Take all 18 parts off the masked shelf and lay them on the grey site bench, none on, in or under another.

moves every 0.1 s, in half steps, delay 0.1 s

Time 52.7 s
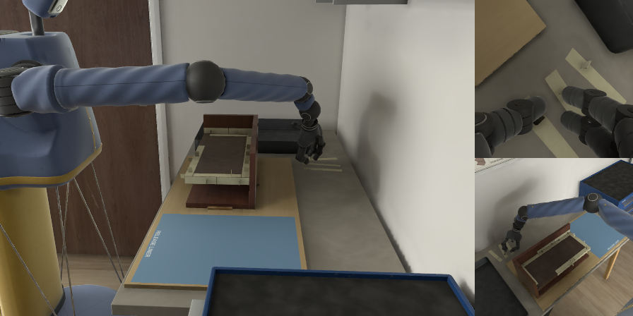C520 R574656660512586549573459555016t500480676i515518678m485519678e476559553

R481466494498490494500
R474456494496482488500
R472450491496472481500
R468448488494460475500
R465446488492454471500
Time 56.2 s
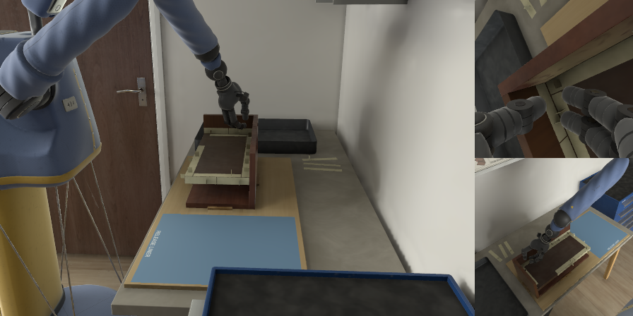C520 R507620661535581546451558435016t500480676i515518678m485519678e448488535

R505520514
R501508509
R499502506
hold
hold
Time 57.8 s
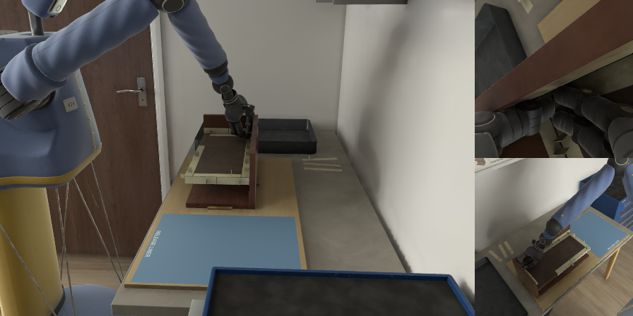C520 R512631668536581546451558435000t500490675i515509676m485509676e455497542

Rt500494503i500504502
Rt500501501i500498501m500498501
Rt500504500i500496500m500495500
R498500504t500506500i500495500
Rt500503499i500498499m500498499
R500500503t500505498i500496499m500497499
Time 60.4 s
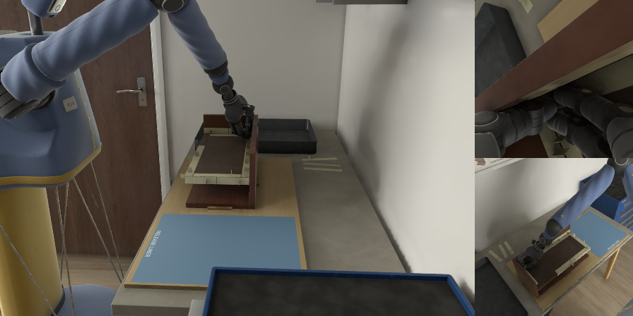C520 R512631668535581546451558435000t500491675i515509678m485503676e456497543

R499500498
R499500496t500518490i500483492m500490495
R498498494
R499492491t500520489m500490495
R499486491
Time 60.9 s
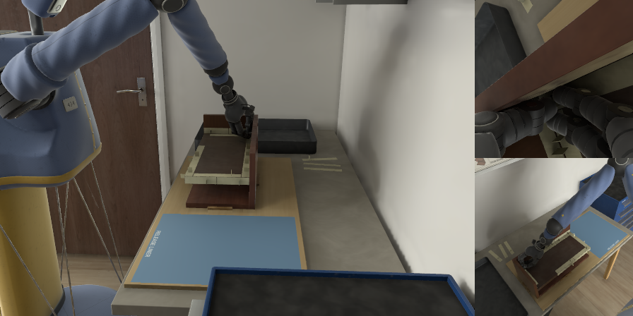C520 R512631667535581547451558435000t500493675i515507677m485502675e455497541

R498476490
R496468488i500485493m500488494e485480486
R494464485
R494466485
R492468486t500518490
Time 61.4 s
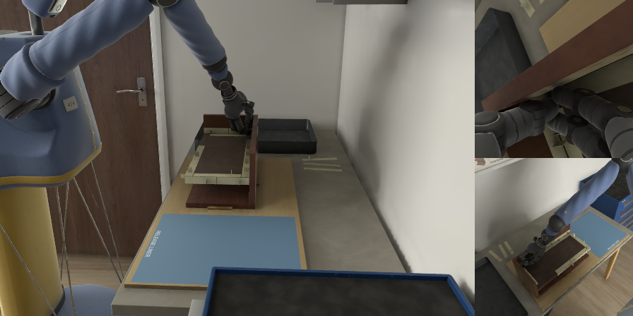C520 R512624663535581547451559436000t500494674i515506677m485503675e451492537

R492468486
R495466486
R497466485
R497458482
R498448480e471472476
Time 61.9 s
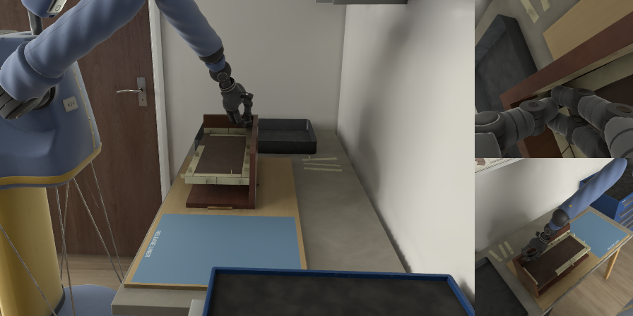C520 R510616659535581547451559435000t500494674i515506677m485503675e446488530

R497436482
R496428488
R498440494
R500458500
R500480503t500513493i500491496m500492496
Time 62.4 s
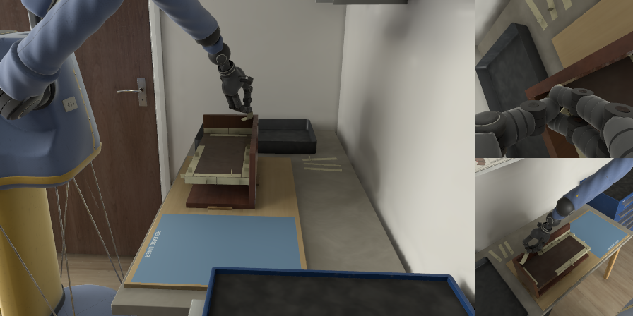C520 R510600654535581547451559435000t500495674i515504676m485503675e439480526

Rt500508497i500495499m500496499
Rt500505498i500497499m500497499
hold
R497496502m500496499
R497486502t500504499i500497499m500497500
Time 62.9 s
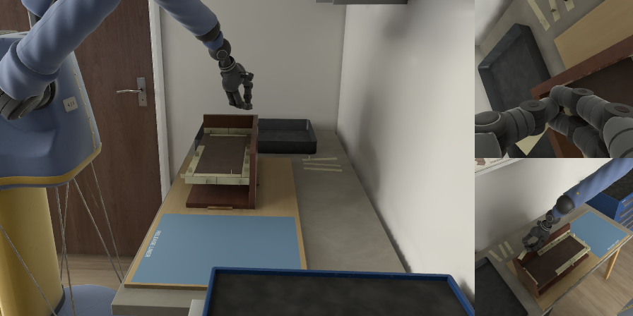C520 R511599655535581547451559435000t500494675i515505677m485504676e438480526

R500472503497498500500t500503499i500498499m500498500e488486504
R501448502495496496500m500499500e477472506
R507428503494492495500t500503499e469464505
R516412501490484492500t500502499i500498500
R528404498485478489500i500499500
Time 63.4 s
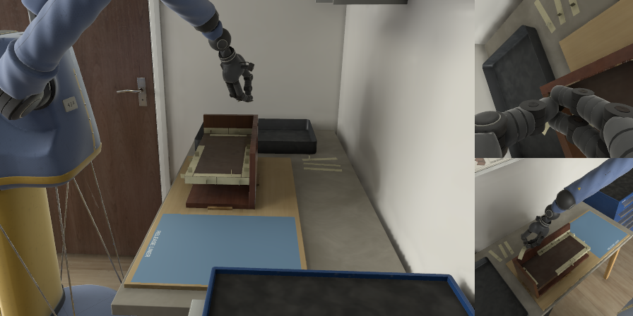C520 R511589654536581546455558432000t500494675i515506677m485504677e433474527

R545414495482476488500
R563430493481474487500e483472539
R581456490481474487500i500498499e500484546
R590480489481474487500t500503499e515500550
R593510486481474487500t500504498i500497498m500498499e541528537
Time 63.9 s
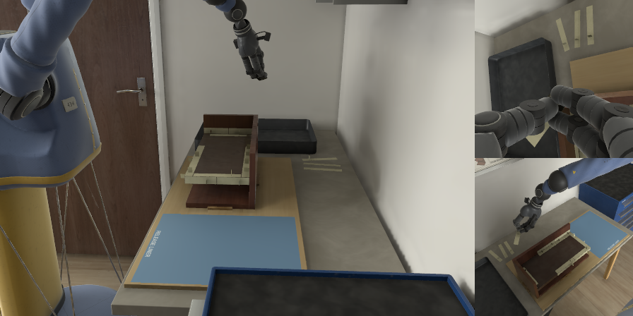C520 R526569652535584541478550416000t500493675i515506678m485504677e427465535

R595530485482472485500t500505498i500496498m500497499e555546530
R593544486482472485500t500506497e563556527
R585552489481472487500i500495498m500496498e565562527
R579560491482474488500t500506497e568572524
R576568491482472488500e563570531
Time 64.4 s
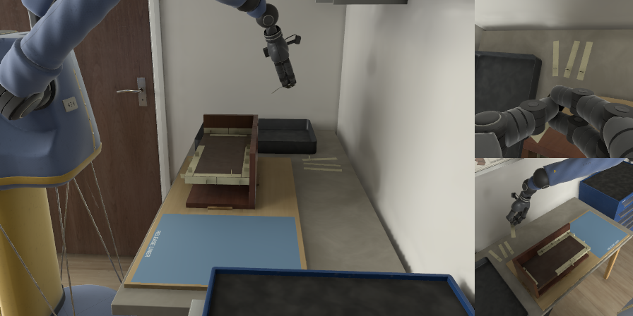C520 R553579647534588535510533406000t500494675i515506677m485504677e444479545

R574572490481472487500e559572532
R572572491481472487500m500496499e561578531
R570578492482472488500e557580536
R569580491482472488500e552580539
R564584494482472488500e550582543
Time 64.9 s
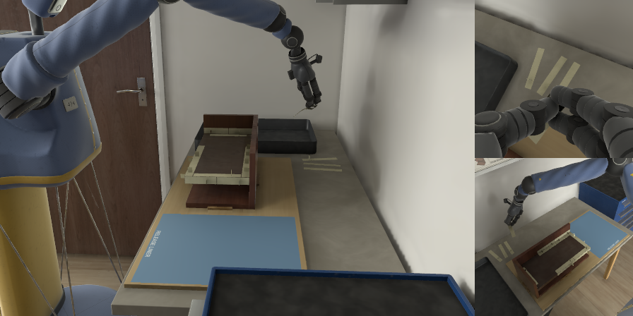C520 R572597644533590529535517408000t500494675i515505677m485504677e455494552

R561582494483474490500e547584543
R557584494484476491500e544588542
R553584495487480492500e538584544
R544580496491488494500
R532574497493494497500
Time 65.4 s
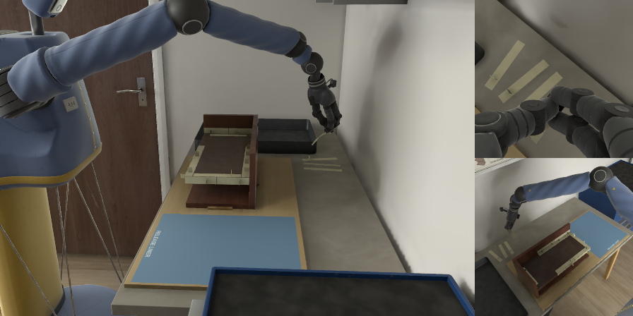C520 R588621641532591524557502418000t500494675i515505677m485504677e466514563

R513566501497496502500
R496560501500498507500
R478556503501500512500t500505498i500497499m500497499
R466554504500500514500t500502500i500499500m500499500
R459552504501498516500t500501500
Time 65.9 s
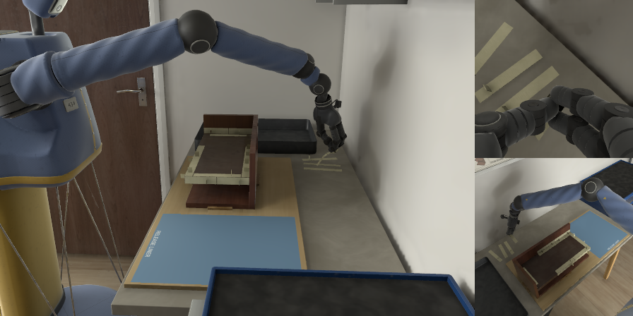C520 R591639641527593524560503420000t500494675i515506677m485504677e471527569

R456552504501498519500
R461546503501498519500t500503499i500498499
R462544505500498517500
R468536503500498514500
R471530503501498512500
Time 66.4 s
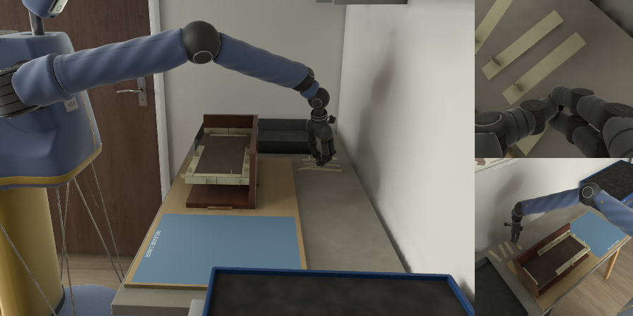C520 R579654642510596525560514421000t500493676i515506678m485505677e473535570

R477524502500498510500
R482518503501498509500
R488512504500498507500
R491506501
hold
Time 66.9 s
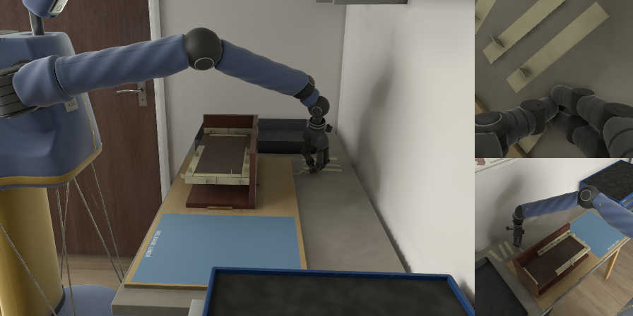C520 R575660642502597526560519422000t500494676i515506678m485505677e473538571

R495500503
hold
hold
Rt500502499
R498498501t500501500i500499500m500499500
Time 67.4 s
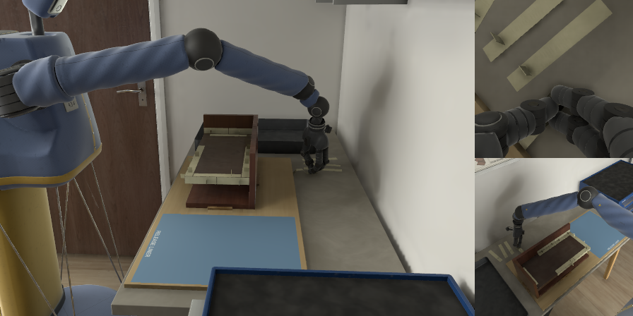C520 R574660642502597525560519422000t500493676i515506678m485505677e474538571

Rt500499500i500501500m500501500
Rt500498500i500502500m500502500
Rt500496500i500504500m500504500
Rt500495500i500505500m500505500
Rt500489500i500512500m500512501
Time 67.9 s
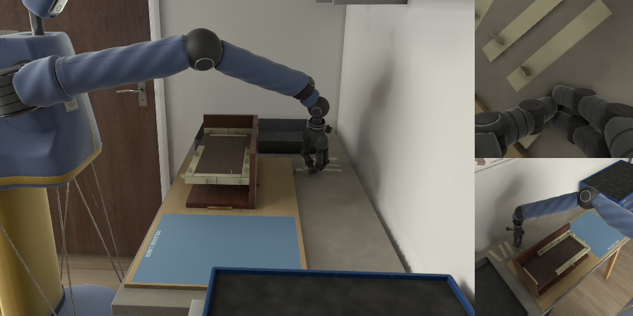C520 R574660642502597525560519422000t500491676i515509678m485507677e474539571

Ri500509500m500512501
Rm500512501
Rm500509501
Rm500508501
hold
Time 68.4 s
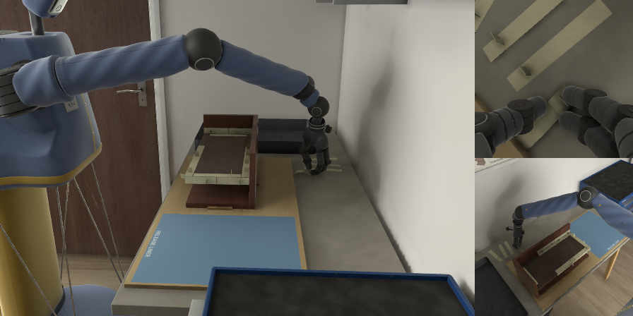C520 R574660642502597525560519422015t500481676i515518678m485518677e473538571

R497496502
R496492501m500504502
R493488500m500503502
R490478500
R484466499m500497500
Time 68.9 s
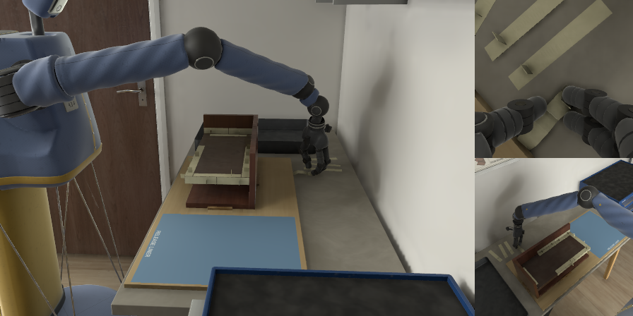C520 R573659642502597525560519422018t500481676i515519678m485523679e473536570

R479454498m500496499
R472444495499498498500m500496499
R465430495498494497500m500497499
R455420495497492495500
R446412496495490493500
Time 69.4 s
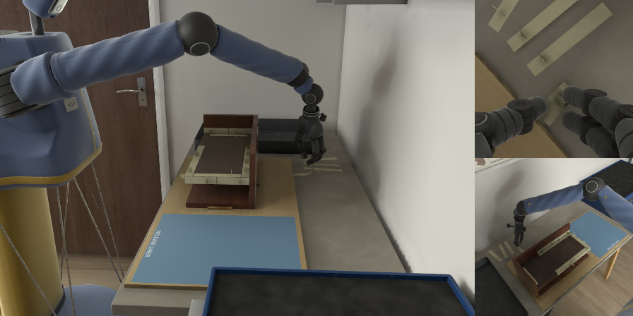C520 R568646641503597525562518423016t500481676i515519678m485520678e470525564

R437408497493488493500
R434408497493488493500e466424475
R428410499494488495500
R424416499494488495500
R419420503494488495500
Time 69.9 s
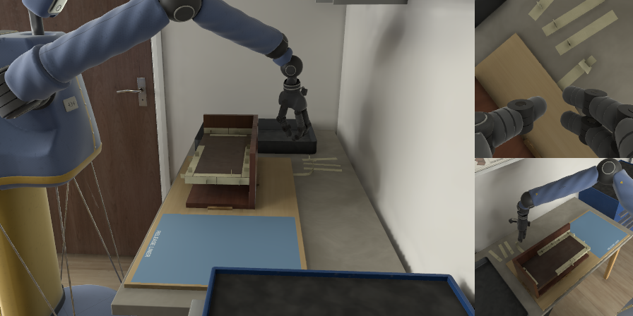C520 R550621639509598520571508430016t500481676i515519678m485519678e457497553

R411422506491488494500
R407432506491488494500
R402442513492488496500
R400452514492488496500
R395462517492488496500
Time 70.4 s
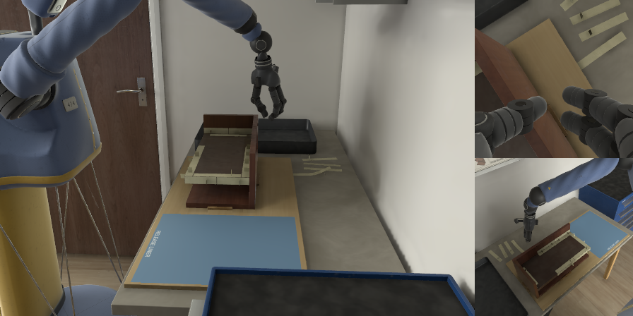C520 R528604640514598515578499437016t500481676i515519678m485519678e446481548

R391472522492488496500
R390486528492488496500e464460511
R391498532492488496500
R394514537492488496500
R400528543492488496500
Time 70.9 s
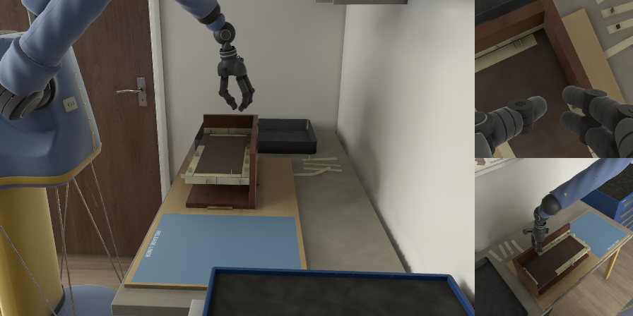C520 R497598647519598510584489447016t500481676i515519678m485519678e433467550

R411544547492490496500
R420554553492490496500e509502569
R437562553493492497500e517514573
R453562552496494498500e525524568
R470558545e529530555
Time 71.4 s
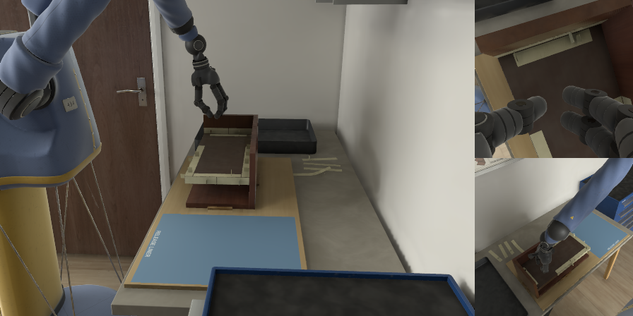C520 R478610659522597505588482455016t500481676i515519678m485519678e434467564

R482546534
R490530524
R494516516
hold
hold
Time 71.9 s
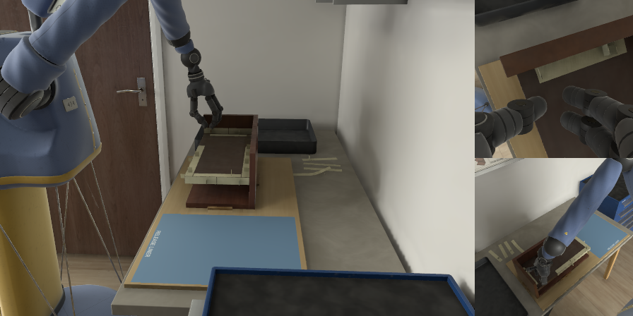C520 R474621667523597505588482456016t500481676i515519678m485519678e439473575

hold
R499504506i500499500
R498512511t500505498i500495498m500496498
R497522517t500502500i500497500m500497500
R498528521t500504499i500497499m500497499
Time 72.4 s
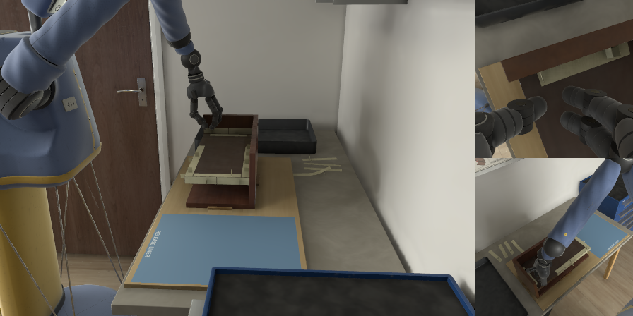C520 R474624668523597505588482456012t500483675i515516677m485517677e441475578

R499528523t500510496i500492497m500492497
R499524520t500500501i500499500m500500501
R498514514t500505498i500495499m500496499
R499506508t500495503i500503502m500503502
Rt500501500i500499500m500499500
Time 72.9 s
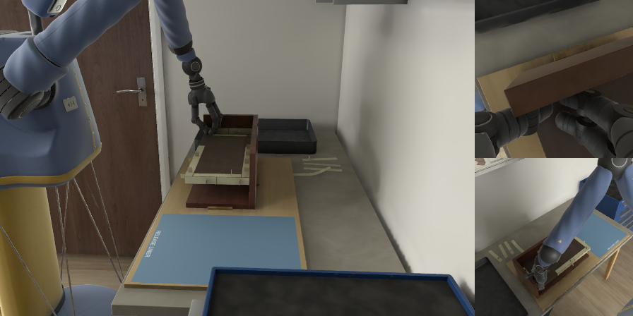C520 R474630673522597505588482456002t500488674i515512676m485513677e443479583

Rt500495502i500503501m500503501
Rt500498501i500502501m500501501
hold
Rt500503501i500498501m500497501
R497500502i500496500m500496500
R498500504t500504500i500495500m500495500
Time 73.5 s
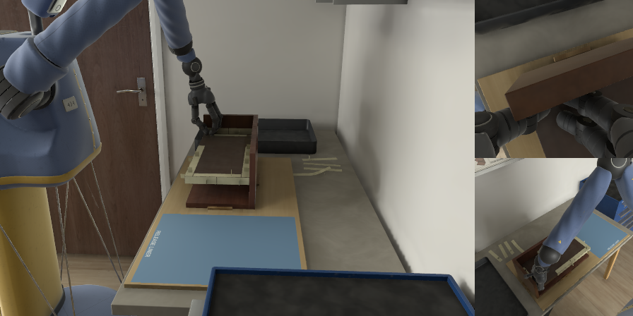C520 R474630673523597505588482456005t500486676i515513678m485513678e443479583

Rt500505500i500495500m500495500
Rt500501500i500499500m500499500
Rt500506497i500496498m500495498
Rt500513493i500490495m500490495
R498500504t500519490i500486493m500486493
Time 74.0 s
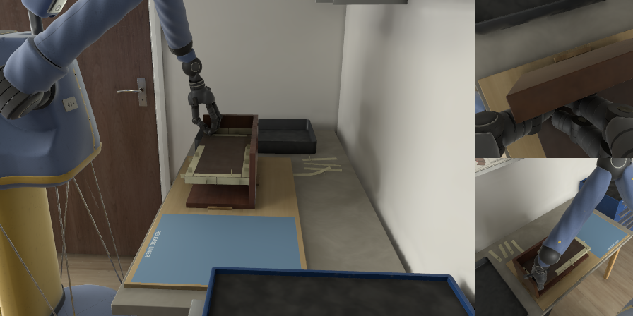C520 R474630673522597505588482456000t500491676i515508677m485508677e444479583

Rt500512494i500491496m500492496
hold
Rt500513494i500489496m500493497
Rt500515492i500487494m500491495
Rt500517491i500486493m500489495
Rt500518490i500485492m500488494
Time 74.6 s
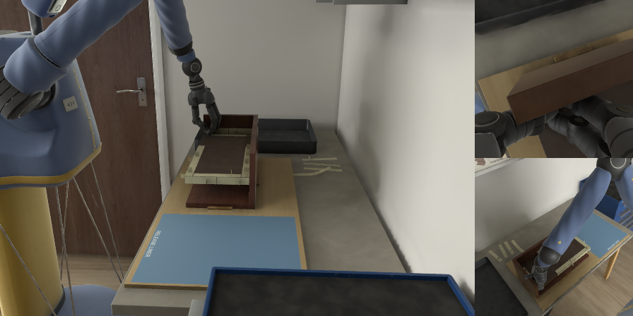C520 R474631673522597505588482456000t500493675i515507677m485504675e444479583

hold
Ri500485493
hold
hold
R501498504
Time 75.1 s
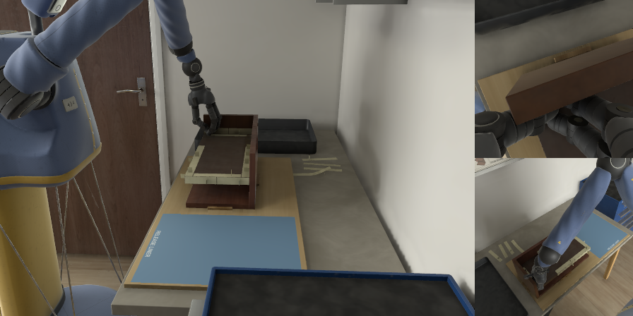C520 R474631673523597505588482456000t500494674i515506676m485503675e444479583

R502498503
R504496502t500517491i500485493
R504496499
R508496494
R508496487t500517491
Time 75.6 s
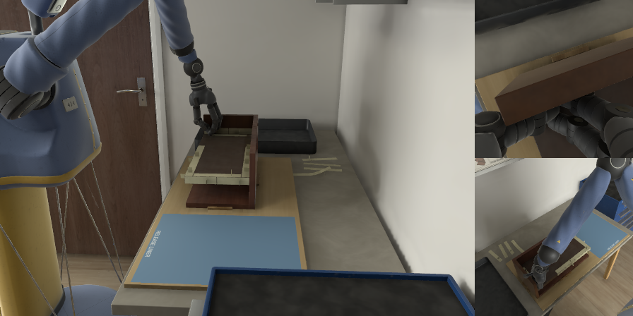C520 R475631672522597505588482456000t500494674i515505676m485503675e444479583

R510496479
R510496469t500518491e500496476
R510496459i500489494e498494470
R511492460t500518490
R509488464
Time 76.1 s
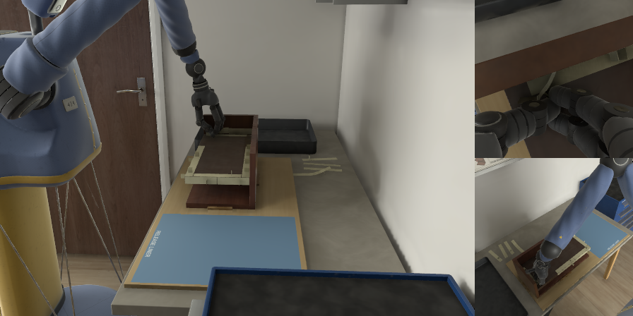C520 R478630666522597505588482457000t500496674i515504676m485504675e444478577

R505480469i500486493m500487494
R502464474
R501452477
R500454486
R498466494
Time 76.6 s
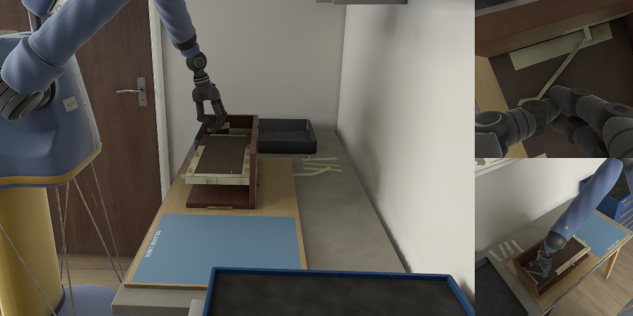C520 R480622658523597506588482456000t500496674i515504676m485504676e441474568

R498482501
hold
hold
hold
R504490499t500515492i500488494m500488495
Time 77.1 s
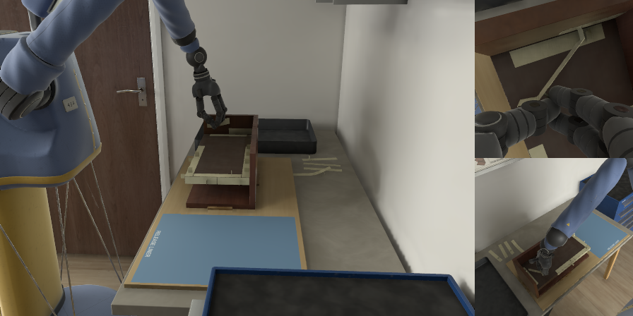C520 R480619658522597505588482456000t500496674i515503676m485504676e439472566

R512478499501504502500t500512494i500491495m500491496e494494492
R523464498504514502500t500509496i500493497m500493498
R535456495509524503500t500508497i500494498m500494498
R548454491513536505500t500507497i500495498m500495498
R554460489517546507500t500506497i500496498m500495498
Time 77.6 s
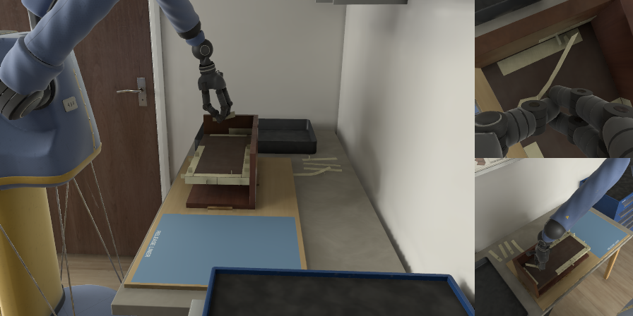C520 R486611656521597507582486444000t500495675i515504676m485505676e437471561

R556466490518552509500t500505497m500496498
R556474490518556512500
R556480490519558513500t500505498e526536460
R560484488519558513500i500497498m500497499
R561488487518556512500t500504498
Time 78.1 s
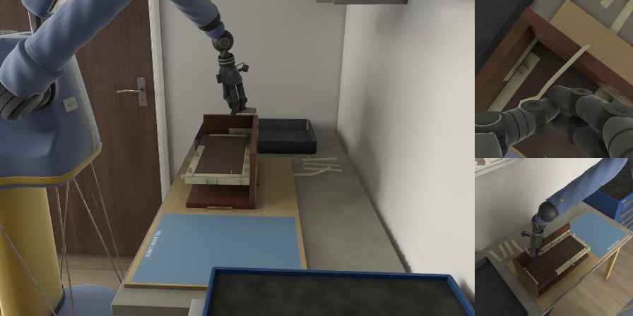C520 R502604653516598515544506411000t500495675i515504676m485505676e442477549

R563494485516556513500
R561496487516556516500
R562498488516558516500
R562502488516558516500i500497499
R561506487517556517500
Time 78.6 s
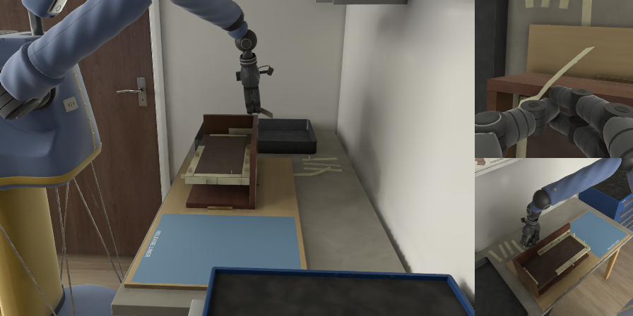C520 R519604649512597522491523403000t500495675i515504676m485505677e450490540

R561510487515556519500
R559512486514554520500e529554489
R558514489512554521500
R560516488512556521500
R560518488513556522500
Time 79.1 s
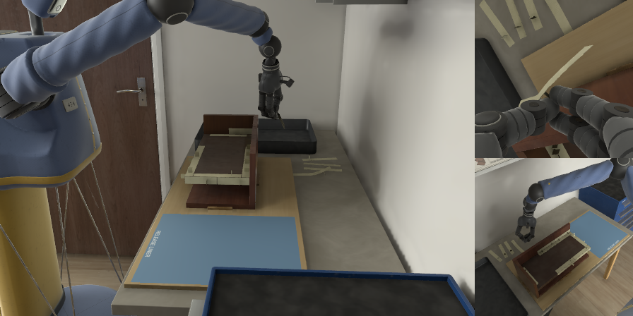C520 R536607645507595530439528426000t500494675i515504676m485505677e458504535

R557520487513556522500
R555524488512554524500
R554526489510554525500
R552530491510554525500
R552532491509554528500
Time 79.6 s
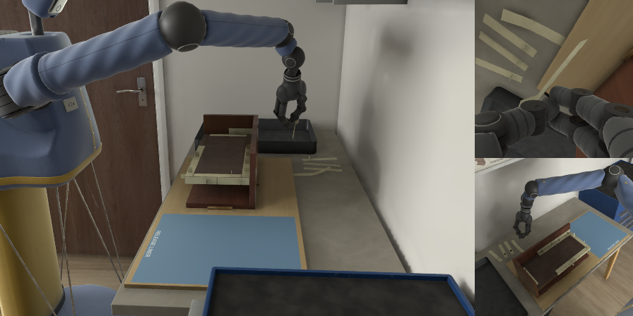C520 R553615640502592539404513475000t500494675i515504676m485505677e466524535

R552536491509552528500
R550536492508552529500
R548540491508554529500
R546542492506554530500
R545548491506550530500
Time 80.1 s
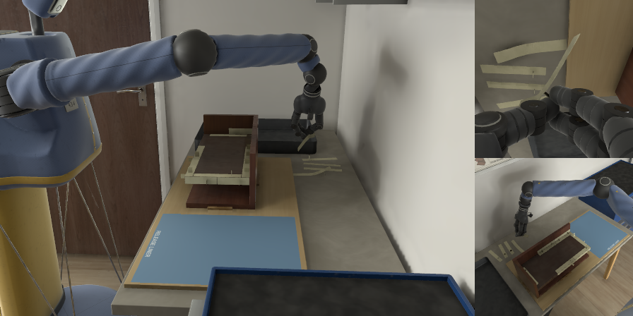C520 R566625638498589545403488519000t500494675i515504676m485505677e471537540

R541550493505546528500
R540558494504538524500
R539560497503528518500
R535564498501518509500
R530566501500510503500
